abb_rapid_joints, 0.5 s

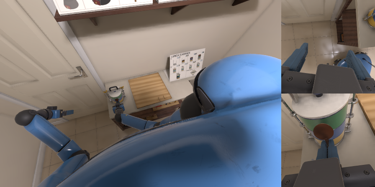R joints -39 1 76 -55 -50 78, 525 -34 91, 80 -16 -57, -20 -98 -1, 6. L joints 22 14 107 20 -103 -43, 549 323 278, 38 -20 -90, -48 -88 0, 94. Torso joints 806. Base. Camera 88 -33 935, 43 -24 -87, -49 -87 0
T_ROB_R: MoveAbsJ [-39.2,0.8,75.9,-55.3,-50.0,78.0], vmax, fine, tool0;
T_ROB_R: g_MoveTo 6.0;
T_ROB_L: MoveAbsJ [21.7,13.8,107.4,19.8,-103.4,-42.6], vmax, fine, tool0;
T_ROB_L: g_MoveTo 94.0;
Set_torso [806.0];
Set_base [0.0,0.0,0.0];

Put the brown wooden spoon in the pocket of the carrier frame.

T_ROB_R: MoveAbsJ [-39.3,0.9,75.4,-55.6,-49.9,78.4], vmax, fine, tool0;
T_ROB_R: g_MoveTo 23.5;
T_ROB_L: MoveAbsJ [21.7,13.8,107.5,19.9,-103.5,-42.6], vmax, fine, tool0;
Set_base [0.1,-0.2,0.0];
